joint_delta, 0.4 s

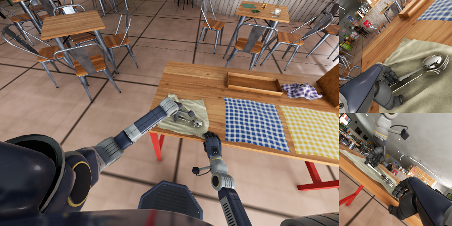R joints -17 -27 3 96 23 8 -21, 424 -122 -1, 63 13 -77, 75 15 64, 28, tips 15 25 125, 21 69 125, 4 69 125, -13 69 121, -28 71 110. L joints 22 32 -62 82 9 -68 34, 539 56 19, -3 0 -100, -99 15 3, 44, tips 15 -18 124, 21 -76 125, 4 -77 125, -13 -77 122, -28 -80 110. Torso joints 590. Base. Head 12 54. Camera 103 15 661, 57 12 -81, 20 -98 0

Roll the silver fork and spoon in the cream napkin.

R500501501496501494501497t500500500i500499500m500495499r500500500l500500500 L496514510519511471497510t500505500i500495500m500495500r500496500l500496500 B500500500 E499500
